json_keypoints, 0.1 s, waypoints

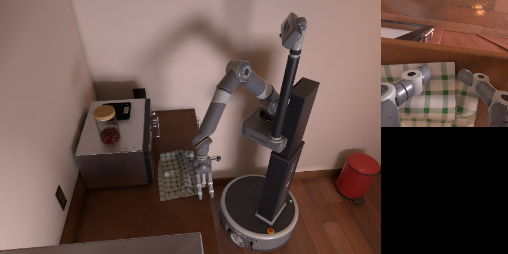R 145 561 950, 0 -1 -100, -76 65 -1, 42, tips 0 -34 176, 30 122 159, 0 31 178, -30 125 156. Camera -479 1373 2166, 50 -58 -64, -77 -64 -1
{"arm": {"points": [144.5, 562.0, 1069.8, 168.1, 540.8, 950.1, 121.4, 581.1, 949.6], "thumb": [0.0, -33.9, 176.4], "index": [30.3, 121.9, 159.5], "middle": [0.0, 31.1, 178.1], "ring": [-30.3, 125.0, 156.4]}}

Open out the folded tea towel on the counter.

{"arm": {"points": [142.4, 562.0, 1062.5, 165.9, 540.5, 942.7, 119.6, 581.7, 942.3], "thumb": [0.0, -33.8, 176.4], "index": [30.3, 125.5, 156.0], "middle": [0.0, 30.6, 178.0], "ring": [-30.3, 125.1, 156.8]}}
